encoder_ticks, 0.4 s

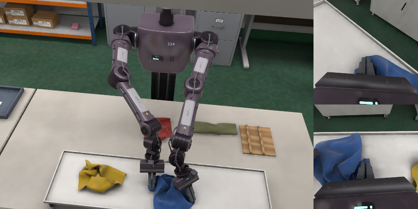R joints 86 -2 -117 44 -43 -10 -44, 731 2 883, 58 5 -81, 9 -100 0, 4. L joints 76 -9 -90 4 -47 -33 -49, 773 190 883, 51 41 -76, 63 -78 0, 3. Torso joints 747. Base. Camera 1406 46 2130, -69 -4 -72, -9 100 3
3027,2021,719,2549,1555,1934,1552,4,2913,1947,1026,2090,1515,1670,1493,3,747,0,0,2048

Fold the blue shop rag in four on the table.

3046,2035,728,2578,1538,1933,1558,0,2944,1949,859,2132,1430,1791,1644,5,747,0,0,2048
